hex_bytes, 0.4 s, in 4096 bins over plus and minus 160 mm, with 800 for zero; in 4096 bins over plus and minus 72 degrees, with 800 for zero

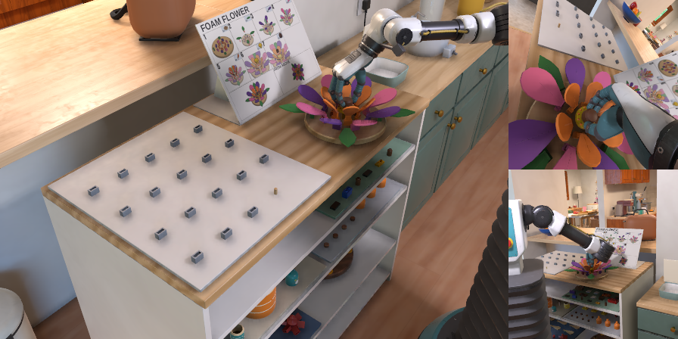R 245 695 1266, 1 100 0, -96 1 -28, 23, tips 14 26 124, 24 64 126, 6 64 125, -10 40 60, -21 40 54. Base. Camera 774, -1 59 81, 100 2 0

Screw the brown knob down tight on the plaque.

8008008007FD7FCC4AEA28008008008008008008008008007FA8067F17F480A7D7800800800
